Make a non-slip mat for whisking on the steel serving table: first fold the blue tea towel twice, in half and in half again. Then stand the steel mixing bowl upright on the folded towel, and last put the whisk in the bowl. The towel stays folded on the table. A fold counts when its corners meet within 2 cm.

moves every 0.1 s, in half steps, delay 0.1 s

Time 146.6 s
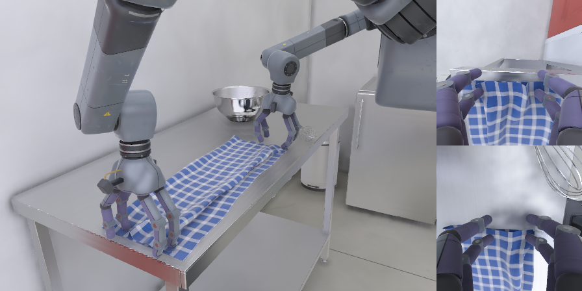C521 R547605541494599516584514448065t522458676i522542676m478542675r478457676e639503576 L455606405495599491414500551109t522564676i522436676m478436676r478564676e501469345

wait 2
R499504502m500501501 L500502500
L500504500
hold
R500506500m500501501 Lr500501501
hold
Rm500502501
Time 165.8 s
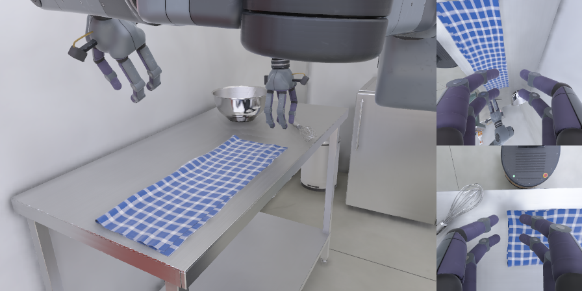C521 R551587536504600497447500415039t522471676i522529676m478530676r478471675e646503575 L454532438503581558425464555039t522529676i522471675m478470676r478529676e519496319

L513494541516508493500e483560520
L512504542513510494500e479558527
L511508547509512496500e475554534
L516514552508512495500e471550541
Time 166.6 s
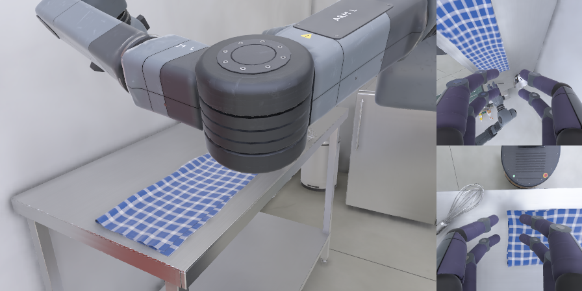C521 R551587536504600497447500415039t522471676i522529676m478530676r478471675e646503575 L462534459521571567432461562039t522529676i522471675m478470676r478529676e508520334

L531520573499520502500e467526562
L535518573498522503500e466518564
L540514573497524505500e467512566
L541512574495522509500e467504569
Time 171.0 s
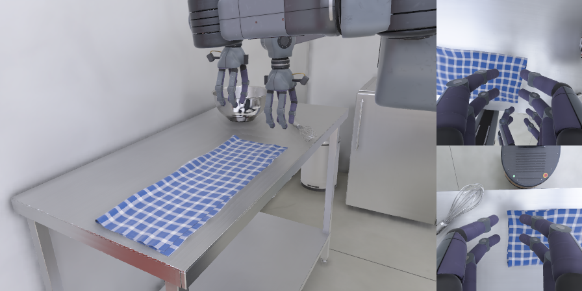C521 R551587536504600497447500415039t522471676i522529676m478530676r478471675e646503575 L511573549497600501547500588039t522529676i522471675m478471676r478529676e504505444

L513566559503510502500
L508546540503508502500
L504524521
L502508508502502501500
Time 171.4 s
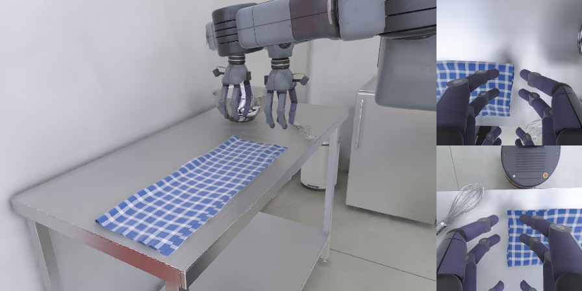C521 R551587536504600497447500415039t522471676i522529676m478530676r478471675e646503575 L513585559496600502552500585039t522529676i522471675m478471676r478529676e512508452

hold
L498500499
hold
hold
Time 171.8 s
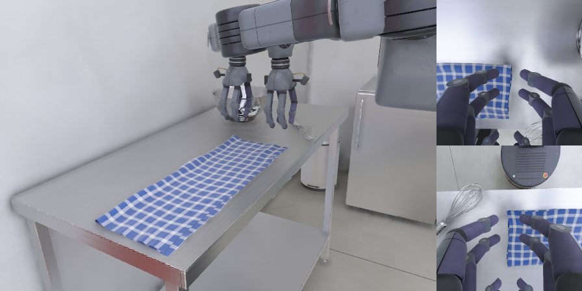C521 R551587536504600497447500415039t522471676i522529676m478530676r478471675e646503575 L514586560496600503553500585039t522529676i522471675m478471676r478529676e513509453

hold
R496516484 L487518490
R490536466 L473538479
R485550456 L464552471
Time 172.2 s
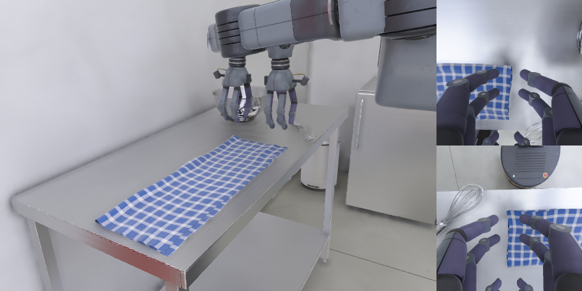C521 R551590533505600497447500415039t522471676i522529676m478530676r478471675e643505575 L512589559495600503553500585040t522529676i522471675m478471676r478529676e512511451

R483554455e453516500 L462556470
R490548466 L472552476
R495538481 L487540487
R500534493 L498534496
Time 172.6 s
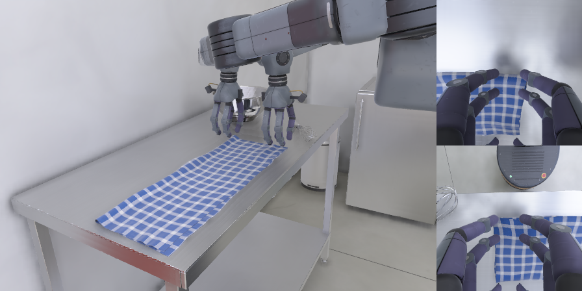C521 R548600526505600498447500415040t522471676i522529676m478530676r478471675e636507576 L505600554496600503553500585040t522529676i522471675m478471676r478529676e509515448

R501530498 L502528501
R502516501 L502516501
R500504500
hold
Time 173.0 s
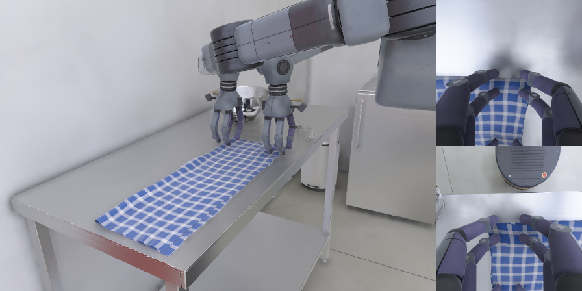C521 R548606525505600497447500415040t522471676i522529676m478530676r478471675e634509575 L505606554496600503553500585040t522529676i522471675m478471676r478529676e511517448

hold
L500500500
hold
hold
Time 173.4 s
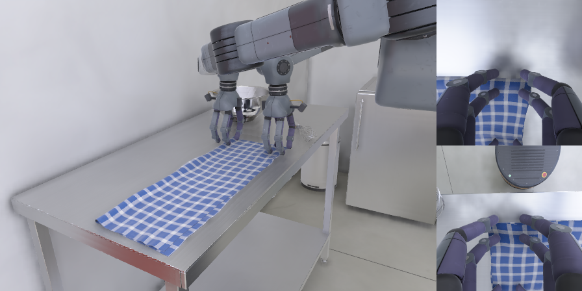C521 R548606525504600497447500415040t522471676i522529676m478530676r478471675e634509575 L505606553496600503553500585040t522529676i522471675m478471676r478529676e510517448

R500502500 L501502498
R500506500 L501504498
R501506498 L498504499
R501506498 L500506500
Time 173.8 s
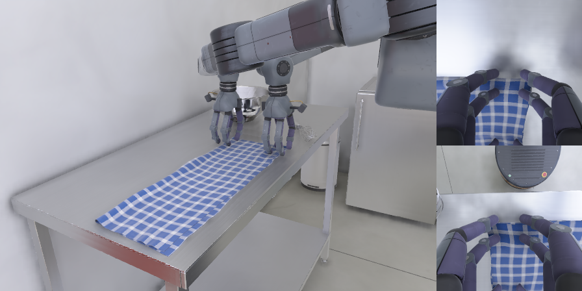C521 R548606525504600497447500415040t522471676i522529676m478530676r478471675e634510575 L505606553496600503553500585040t522529676i522471675m478471676r478529676e511518448

L500506500
R500506500r500499501
hold
Lr500501501
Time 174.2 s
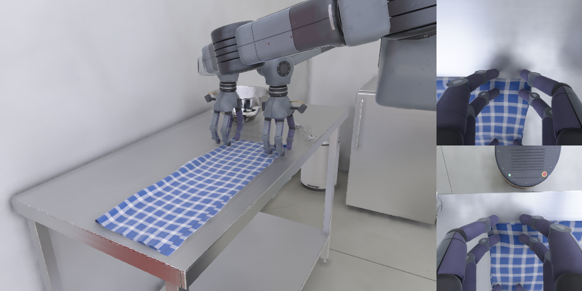C521 R548607525504600498447500415040t522471676i522529676m478529676r478471676e634510575 L505606553496600503553500585040t522529676i522471675m478471676r478529675e511518448

L500506500m500499500
hold
Rt500504500i500496500m500497500r500503501 Lt500496500i500503500m500504500r500497500
Rt500505500i500495500m500496500r500504500 Lt500495500i500504500r500496500
Ri500495500m500496500r500505500 Lt500495500m500504500
Rt500505500i500495500m500496500r500505500 Lt500495500i500504500m500504500r500496500
Rt500504500i500495500m500496500 Lt500495500i500504500m500504500r500496500
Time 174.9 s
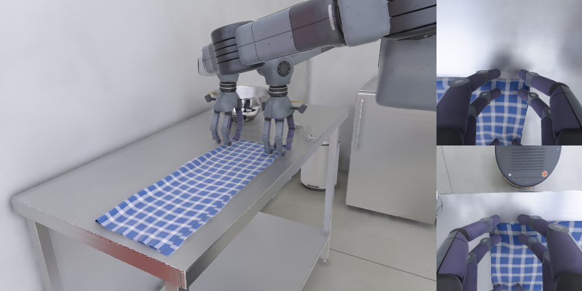C521 R548607525504600498447500415030t522476676i522525676m478526675r478475675e634510575 L505606553496600503553500585031t522524676i522474675m478474676r478526675e511518448

Rt500505500i500495500m500496500r500504500 Lt500495500i500504500m500504500
Rt500504501i500495500m500496501r500504501 Lt500495500i500504500m500504500r500496500
Rt500504500i500495500m500496500 Lt500495500i500504500m500504500
Rt500505500i500495500m500495500r500504500 Lt500495500i500504500m500504500
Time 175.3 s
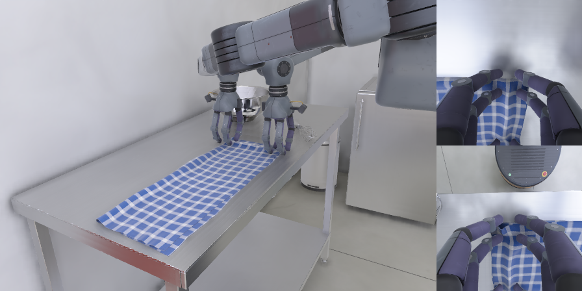C521 R548606525504600498447500415018t522481676i522519676m478523676r478477676e634510575 L505606553496600503553500585019t522517676i522479675m478477676r478523675e511518448

Rt500506500i500495500m500494500r500505500 Lt500495500i500504500m500504500r500496500
Rt500505500i500495500r500505500 Lt500495500i500504500m500504500
Rt500505500i500495500m500495500r500505500 Lt500495500i500504500m500504500
R502506501t500505500i500494500m500494500r500505500 Lt500495500i500504500m500505500r500496500
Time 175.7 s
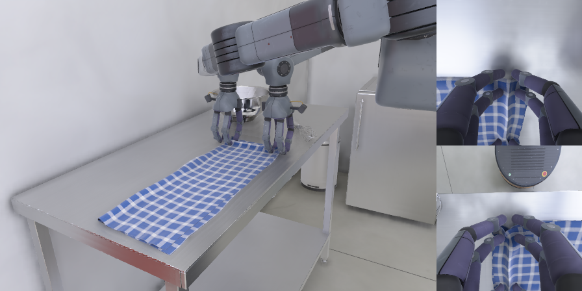C521 R548606525504600498447500415006t522488676i522513676m478519676r478482676e634510575 L505606553496600503553500585008t522511676i522484675m478480676r478520675e511518448

Rt500505500i500494500m500494500r500505500 Lt500495500i500504500
Rt500505500i500494500m500494500r500505500 L499506502t500495500i500504500m500505500r500496500
Rt500506500i500494500m500494500r500506500 Lt500495500i500504500m500505500r500496500
Rt500506499i500493499m500493499r500506500 Lt500496500i500504500m500505500
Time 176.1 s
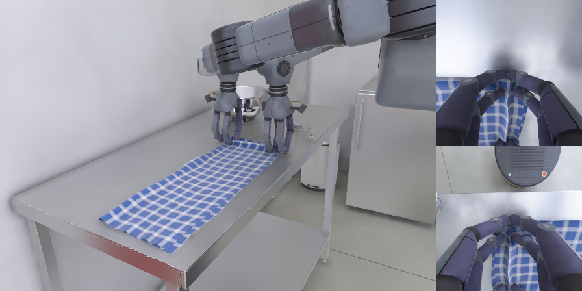C521 R548606524503600498447500415000t522492677i522509677m478515677r478486676e634510575 L505606553496600503553500585000t522506676i522488676m478483676r478518675e511518448

Rm500499499r500506499 Li500505500m500505500r500496501
Rr500507499 L499508502i500506499m500505500r500496500
Li500507499m500501500r500495500
Rr500505500 Li500508499m500499500r500495500
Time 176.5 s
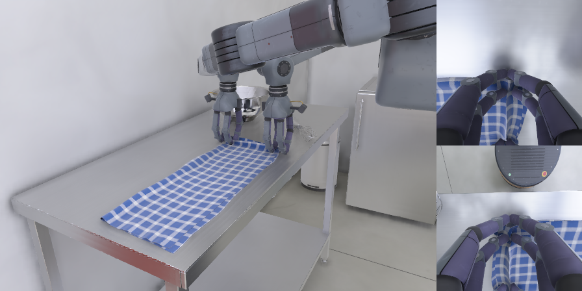C521 R548606525504600498447500415000t522493678i522509678m478513676r478490676e634510575 L505606553496600503553500585000t522504677i522489677m478487676r478514676e511518448

Ri500493497r500501500 Lr500495500
Rt500512495i500483492m500488496r500511495 Li500506498m500501500r500499500
Rt500521489i500469483m500474488r500524487 Lt500489495i500515493m500513496r500489496
Rt500531481i500456471m500462477r500536476 Lt500479488i500529483m500527487r500476487
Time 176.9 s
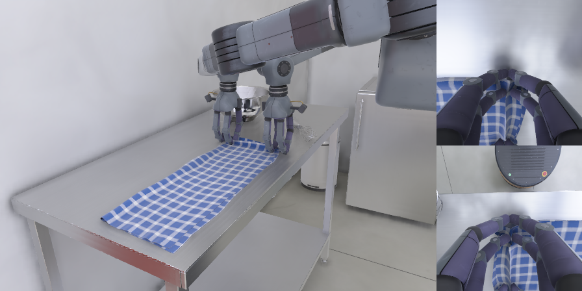C521 R548607525504600498447500415000t522494677i522508678m478513676r478494676e634510575 L505606554496600503553500585000t522506678i522490678m478486676r478511676e511518448

R502504501t500532480i500454468m500460475r500539473 Lt500469481i500541472m500538477r500464477
Lt500468480i500544470m500538476r500463476
hold
Li500543471
hold
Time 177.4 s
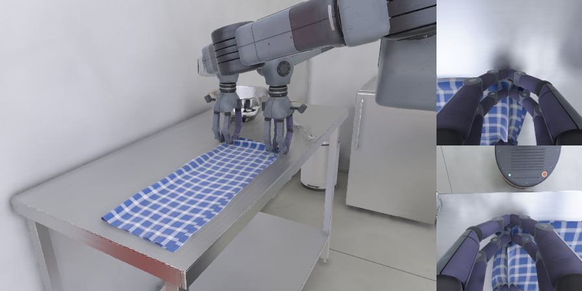C521 R548607525504600497447500415000t522495677i522507678m478512675r478494675e634510575 L505607553496600503553500585000t522504676i522492677m478490674r478508674e511518448

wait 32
R502474501 L500476500
R503446499 L500448500
R499442497 L500440500
R499454497 L501452498
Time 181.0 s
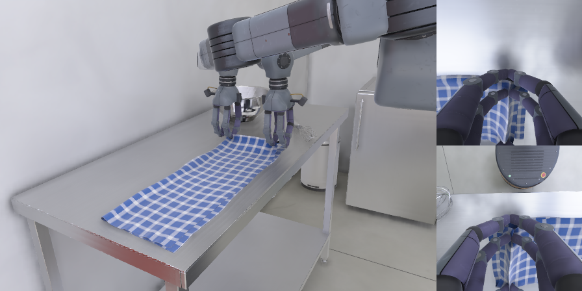C521 R548598525504600497447500415000t522495677i522507678m478512675r478494675e636507575 L505598554496600503553500585000t522504676i522492677m478490674r478508674e508514447

R500474500 L501474498
hold
hold
L497500501
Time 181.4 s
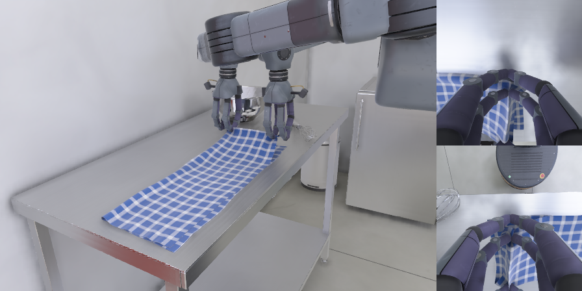C521 R548595525504600497447500415000t522495677i522507678m478512675r478494675e637507576 L505595553496600503553500585000t522504676i522492677m478490674r478508674e508513447

R501500498
hold
hold
R501500498
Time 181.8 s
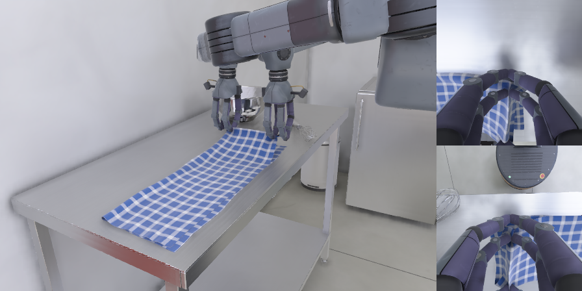C521 R548595525504600497447500415000t522495677i522507678m478512675r478494675e636507576 L505595553496600503553500585000t522504676i522492677m478490674r478508674e508512447

hold
hold
hold
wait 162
R499510497509500494500 L499508497510500495500
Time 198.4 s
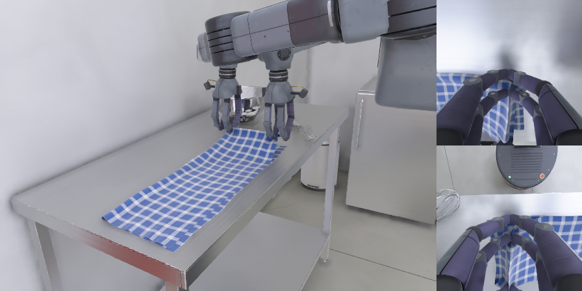C521 R548595524504600497447500415000t522495677i522507678m478512675r478494675e636507576 L504595553496600503553500585000t522504676i522492677m478490674r478508674e508512447

R496520495519500488500 L498516496519500488500
R492526490519500488500 L494524491519500488500
R492528490514500492500 L494530491512500491500
R497530493504500498500 L497530493504500498500
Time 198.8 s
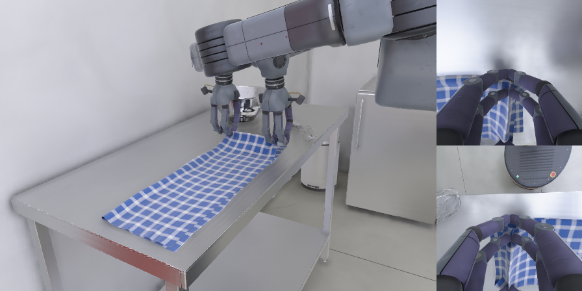C521 R547599524512599508448513416000t522495677i522507678m478512675r478494675e627509575 L504599553502599514553487584000t522504676i522492677m478490674r478508674e503516440

R500528496495500504500 L502528497496500502500
R503524499491500506500 L503522499491500506500
R502516501490500508500 L501518498490500505500
R498510499492500505500 L498510499492500505500
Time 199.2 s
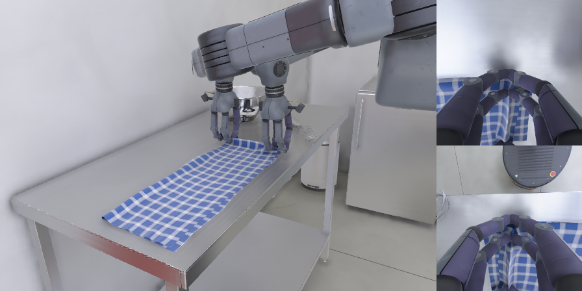C521 R547605523509600504447508415000t522495677i522507678m478512675r478494675e628511575 L504605552500600510553492584000t522504676i522492677m478490674r478508674e505519441

R499506497496500502500 L498506499
hold
hold
R500500500
hold
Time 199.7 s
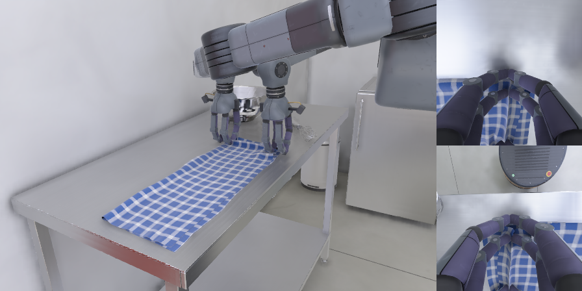C521 R547606523507600503447506415000t522495677i522507678m478512675r478494675e629511575 L503606552499600508553494585000t522504676i522492677m478490674r478508674e506519442

hold
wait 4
R501504498t500529482i500457471m500463478r500536476 L499502497t500471482i500541473m500535479r500466479
R501506498t500526485i500461476m500467482r500532481 L499506497t500474485i500536478m500531483r500470483
R500504500t500518489i500470482m500474487r500524486 L500506500t500482489i500528484m500523488r500478488
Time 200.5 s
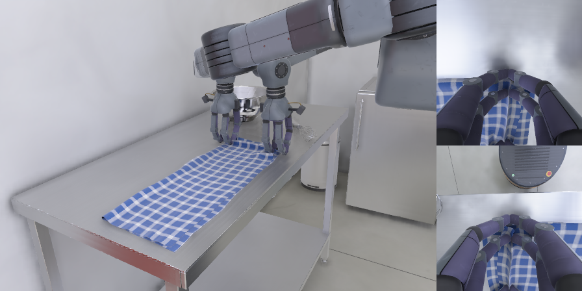C521 R547607523507600503447506415000t522495677i522508678m478512675r478494675e629511575 L504606552499600508553494585000t522504676i522492677m478490674r478508674e506519442

R502504501498500499500t500506496i500487493m500487496r500509496 L501502503497500501500t500495496i500512494m500510497r500491497
R502504504497500501500t500490499i500507498m500503500r500492500 L501502503t500511499i500494499m500495501r500507501
R503504507497500501500t500495500i500503499m500498501r500496501 L502502504499500502500t500506500i500497500m500499502r500503502
R503504507497500501500t500489500i500511500m500508501r500487501 L501502505499500502500t500511500i500490500m500490501r500511501
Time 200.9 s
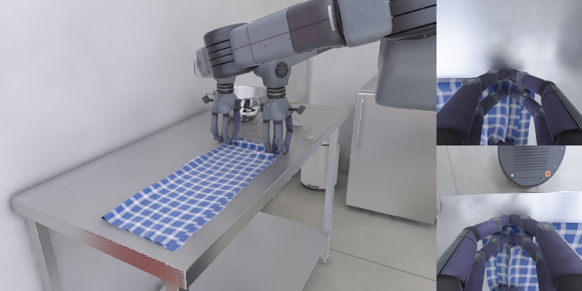C521 R547607523507600501447505415002t522489676i522510676m478512675r478490675e630511575 L504607552498600507553495585003t522511676i522489676m478490675r478512675e507519444

R504502505t500496500i500506500m500506501r500491501 L503502507499500502500t500505500i500495500m500492502r500506501
R506504506t500492500i500510500m500513501r500486500 L503504507499500502500t500509500i500491500m500485501r500510500
R503504507498500499500t500497500i500504500m500510502r500491501 L503502507t500503500i500496500m500488502r500504500
R503502507t500493500i500507500m500515502r500487500 L502502504499500502500t500507500i500493500m500484501r500509500
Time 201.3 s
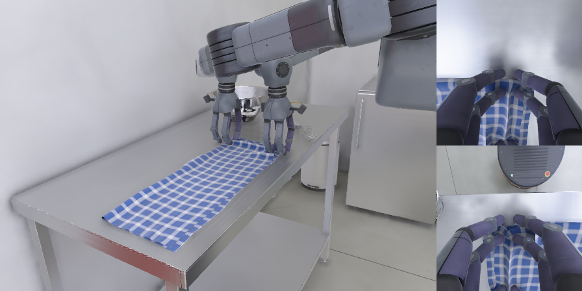C521 R548607524506600501447504415018t522481676i522519676m478517674r478480675e632511575 L505606553498600506553496585018t522519676i522482676m478482675r478519676e509518445

R504502505i500504500m500514502 L501502503t500504500m500487502r500505500
R504504505499500502500t500494500i500506500m500517502r500489500 L502504504t500506500i500493500m500485501r500506500
R502504504t500495500i500505500m500514501r500493500 L501504505t500504500m500487501
R504504505t500495500i500506500m500514501r500499500 L501504505t500505500i500494500m500487501r500506500
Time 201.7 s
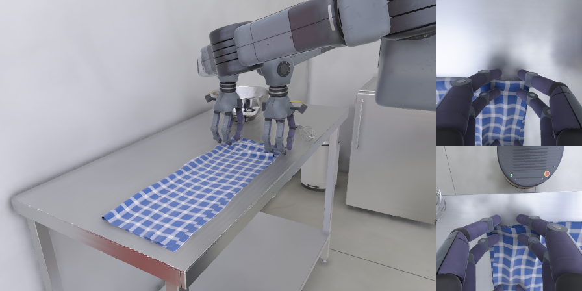C521 R549606525505600500447502415032t522474676i522525676m478530675r478467675e634511575 L506606555497600505553497585033t522526676i522474676m478470675r478525675e510518447

R503504507t500495500i500506500m500513501r500500501 L502504504499500502500t500505500i500495500m500488502r500508501
R503504507t500496500i500505500m500511501 L501504503t500505500i500495500m500490502r500509501
R504504505t500495500i500506500m500511501r500498500 L500504504500500500500t500505500i500495500m500490502
R504504505t500496500m500508501 L501504505t500504500i500496500r500507500
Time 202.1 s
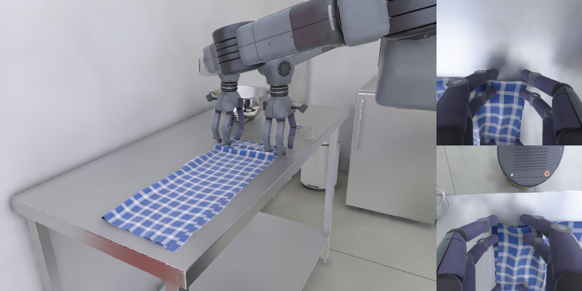C521 R549606527505600499447502415043t522469676i522531676m478538675r478467676e635510575 L506606555496600504553498585043t522531676i522469676m478464675r478531676e511518449

R502504504498500499500 Li500497500
R502504504m500503502 L501506503500500500500m500495501r500503500
R502502504m500500502 L501504503m500497501r500499500
R502492501m500498501e495488501 L499494502m500499501r500498500
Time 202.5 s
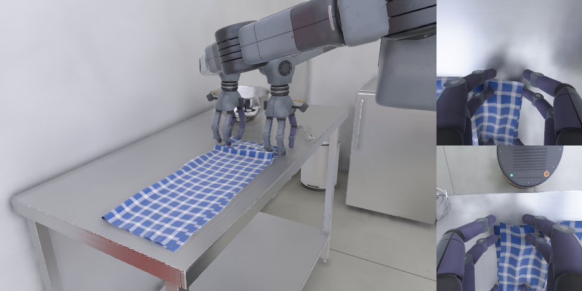C521 R550606527504600498447501415050t522466676i522535676m478543676r478466676e637510575 L507606556497600504553499585050t522535676i522466676m478459676r478537676e513518450

R502480501t500494500i500505500m500502501r500494501e501486503 L499480502t500506500i500494500m500495500r500504500
R503460507t500490500i500510500m500506500r500490500 L503458507t500510500i500490500m500493500r500509500
R509446512m500503499 L509444512m500497499
R515448521 L515448521m500501499
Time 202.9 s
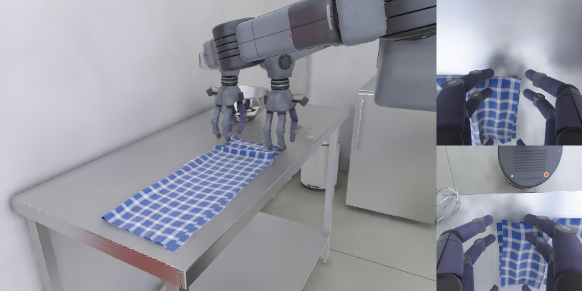C521 R550600529505600499447501415064t522458676i522541676m478545677r478459676e639508575 L507600558497600504553498585064t522542676i522459676m478453676r478541676e512516450

R518462528 L518462528
R513476524 L516476524
R508486514 L507486516
L501494505
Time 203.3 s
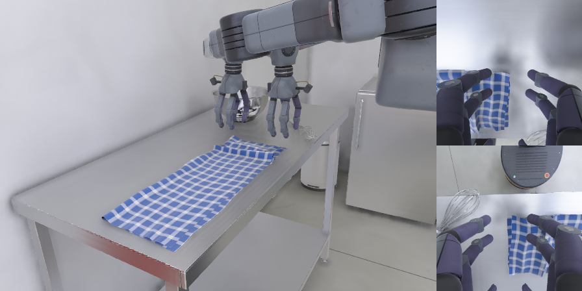C521 R554592534505600498447501415069t522456676i522544676m478545676r478456676e645504575 L511592563497600504553498585069t522544676i522456676m478455676r478544676e515512454

L498498499
hold
hold
R502500501
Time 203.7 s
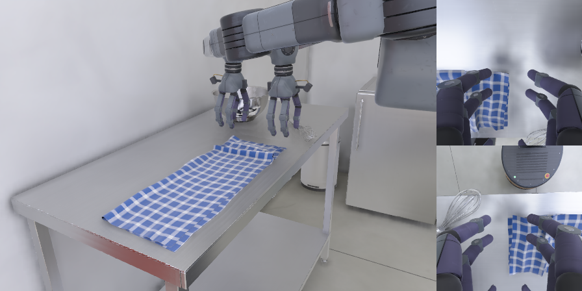C521 R554592534505600499447502415069t522456676i522544676m478545676r478456676e646504575 L510592563497600504553498585070t522544676i522456676m478455676r478545676e516511455

hold
R500500500
R499500502
hold
